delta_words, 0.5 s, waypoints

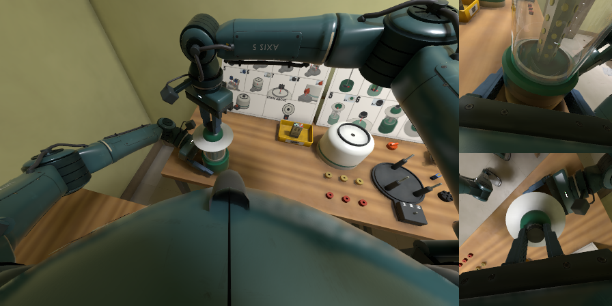R -48 342 331, 0 100 0, -74 0 67, 28. L -47 524 332, 84 38 -39, -42 0 -91, 91. Base. Head 0 55. Camera 551, 0 82 57, 100 0 0

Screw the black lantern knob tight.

R right 1 up 1 tipaway 0 open 20 L down 1 ccw 1 close 10 B500500500
